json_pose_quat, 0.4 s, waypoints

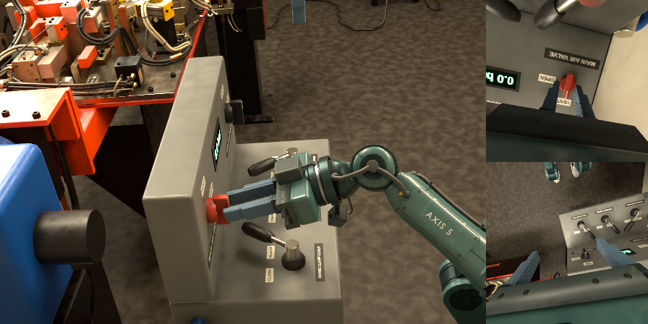R 473 -86 1218, 0 0 -100, 0 100 0, 110. L 580 248 1046, 97 0 -25, 0 100 0, 28. Camera 456 944 1593, 12 -82 -56, -99 -7 -11
{"right": {"position": [0.473, -0.086, 1.218], "rotation": [0.001, 0.000, 1.000, 0.000], "gripper": 0.110}, "left": {"position": [0.580, 0.248, 1.046], "rotation": [0.611, 0.001, 0.792, -0.001], "gripper": 0.028}}

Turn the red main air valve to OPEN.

{"left": {"position": [0.585, 0.249, 1.043], "gripper": 0.016}}
